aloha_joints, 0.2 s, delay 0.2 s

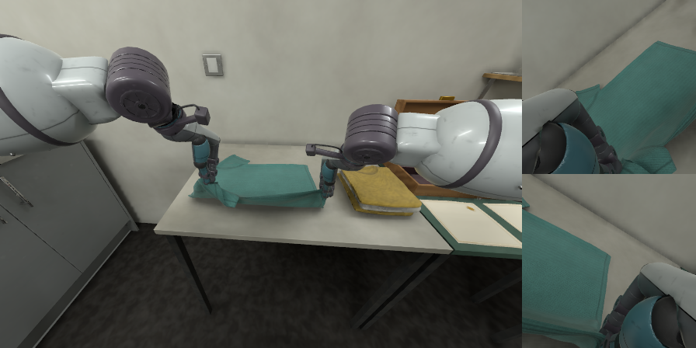R joints 134 55 -94 127 60 -84 83, 683 -173 94, -3 0 -100, 99 -16 -3, 0, tips 20 54 154, 29 69 156, 6 59 154. L joints 144 59 -95 128 77 -77 61, 642 167 167, -11 1 -99, -98 18 11, 0, tips 20 -51 154, 29 -61 154, 5 -61 154. Torso joints 279. Base. Head 3 35. Camera 266 4 445, 82 4 -57, 5 -100 0
[2.516, 1.031, -1.650, 2.230, 1.352, -1.340, 1.067, 0.00, 0.020, -0.051, 0.154, 0.029, -0.061, 0.154, 0.005, -0.061, 0.154, 2.336, 0.963, -1.641, 2.216, 1.048, -1.467, 1.441, 0.00, 0.020, 0.054, 0.154, 0.029, 0.069, 0.156, 0.006, 0.059, 0.154, 0.279, 0.000, 0.000, 0.000, 0.052, 0.612]

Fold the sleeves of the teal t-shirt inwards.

[2.539, 0.976, -1.667, 2.173, 1.319, -1.413, 1.225, 0.00, 0.025, -0.084, 0.139, 0.028, -0.039, 0.144, 0.007, -0.051, 0.148, 2.358, 0.951, -1.653, 2.174, 1.094, -1.451, 1.413, 0.00, 0.025, 0.088, 0.139, 0.028, 0.044, 0.145, 0.007, 0.052, 0.149, 0.276, 0.000, 0.000, 0.000, 0.052, 0.613]
